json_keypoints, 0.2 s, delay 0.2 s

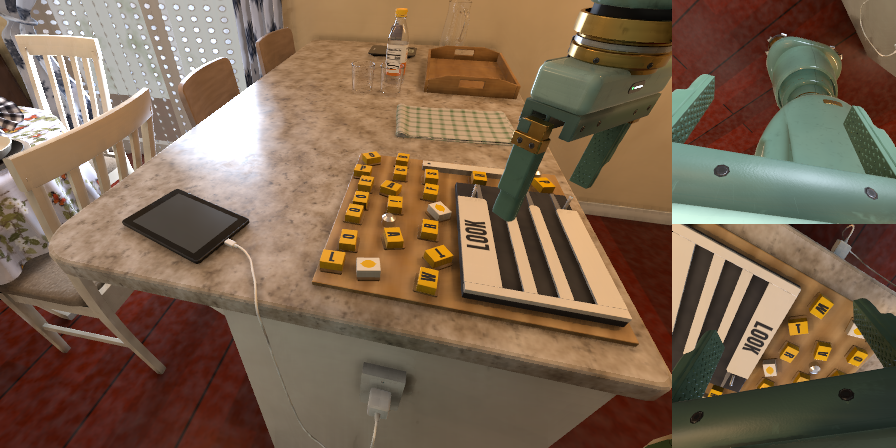R 312 -359 211, 0 0 -100, 0 100 0, 110. L 320 188 315, 0 0 -100, 0 -100 0, 110. Base. Head -28 40. Camera 168 -40 398, 68 -35 -65, -47 -89 0
{"right": {"points": [312.5, -359.5, 330.8, 312.2, -424.4, 210.7, 311.9, -294.4, 210.8]}, "left": {"points": [320.4, 187.7, 435.0, 320.2, 123.0, 314.8, 320.3, 253.0, 315.1]}, "base": [0.0, 0.0, 0.000], "head": [-0.484, 0.702]}

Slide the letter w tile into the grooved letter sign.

{"right": {"points": [312.2, -358.6, 331.0, 312.0, -423.6, 211.0, 311.7, -293.6, 211.0]}, "left": {"points": [320.3, 188.6, 434.8, 320.0, 123.9, 314.7, 320.1, 253.9, 314.9]}, "base": [-4.4, -30.2, 0.048]}
